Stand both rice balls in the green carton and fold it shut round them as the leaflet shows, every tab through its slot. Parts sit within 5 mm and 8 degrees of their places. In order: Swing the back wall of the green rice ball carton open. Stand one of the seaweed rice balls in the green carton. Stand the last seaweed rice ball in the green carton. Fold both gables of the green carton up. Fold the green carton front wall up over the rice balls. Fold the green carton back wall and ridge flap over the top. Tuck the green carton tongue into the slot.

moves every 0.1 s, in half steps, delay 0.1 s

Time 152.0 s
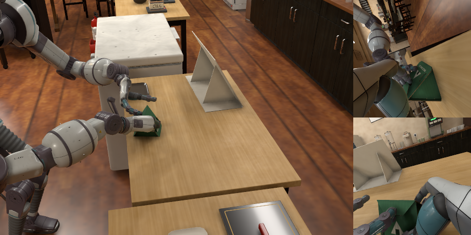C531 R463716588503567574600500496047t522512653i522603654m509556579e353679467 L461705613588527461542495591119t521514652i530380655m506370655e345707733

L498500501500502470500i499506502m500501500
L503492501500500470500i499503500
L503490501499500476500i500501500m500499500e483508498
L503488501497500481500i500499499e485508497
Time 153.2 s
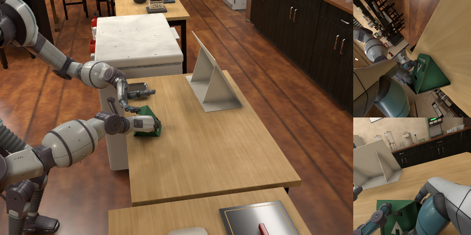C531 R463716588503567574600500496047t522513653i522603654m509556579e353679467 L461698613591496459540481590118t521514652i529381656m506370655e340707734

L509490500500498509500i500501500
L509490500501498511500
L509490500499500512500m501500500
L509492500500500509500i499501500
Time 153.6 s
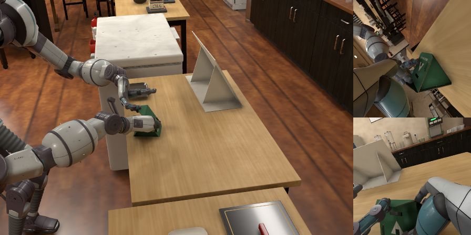C531 R463716588503567574600500496047t522513653i522603654m509556579e353679467 L462697613591502459541483590119t521514652i530380656m505370655e343707735

hold
L504496500499498503500i498503501
Lm502500500
Li497504501
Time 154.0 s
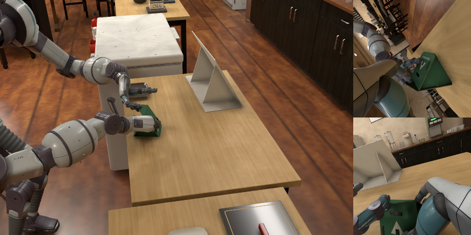C531 R463716588503567574600500496047t522513653i522603654m509556579e353679467 L463696614591506459542485590119t521514652i531378656m505369655e345706735

Li497505501
hold
Lm503500500
Li497504500
Li497503500
hold
L502500499i496503501
Li496504501m504500499
Li496506501
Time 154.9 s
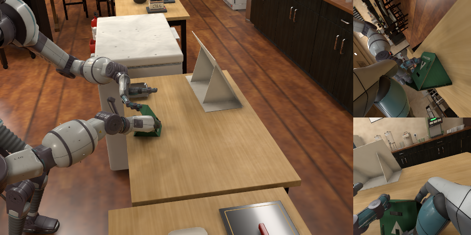C531 R463716588503567574600500496047t522513653i522603654m509556579e353679467 L462696613591506459542486590119t521514652i530378656m505370655e344706735

Li496505501
Li496504500m504500500
hold
Li496503500
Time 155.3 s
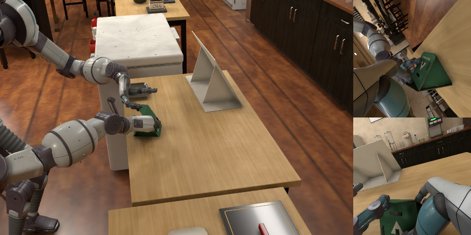C531 R463716588503567574600500496047t522513653i522603654m509556579e353679467 L462696613591506459542486590119t521514652i530379656m505370654e344706735

Li496505501
Li496506501
hold
Li496505501
hold
Li495505501m504499501
Li495504500
hold
Li495503500
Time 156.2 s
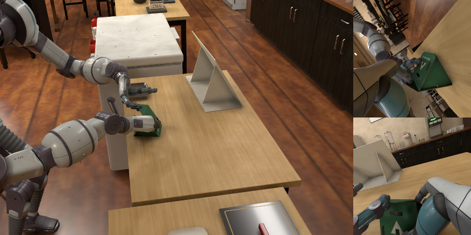C531 R463716588504567574600500496047t522513653i522603654m509556579e353679467 L462696613591506459542486590119t521514652i530379656m505370655e344706735

Li495505501
L502500499499498507500i495506501m505499499
L502500499499498523500i496505501
L501502497498496535500i496504500
L499502498497494538500
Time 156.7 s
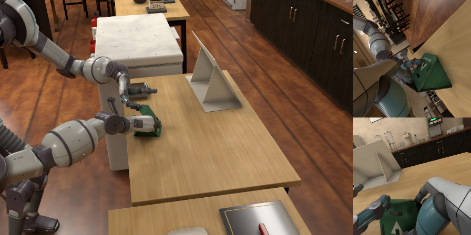C531 R463716588504567574600500496047t522513653i522603654m509556579e353679467 L462696613590513459542489590119t521514652i529380656m506370655e346706734

L496506497497494538500
L493510499497494538500i496502500
L489516501499494537500m502499500
L489518501499494532500i498501500m501499500
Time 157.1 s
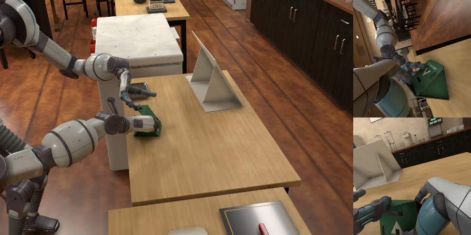C531 R463716588503567574600500496047t522513653i522603654m509556579e353679467 L461699613585536462540503592118t521514652i528382656m508370654e349706732

L488518499499494528500m500499500e503508487
L490516498499494523500
L492514497499496516500i500501500m501499500
L495514498
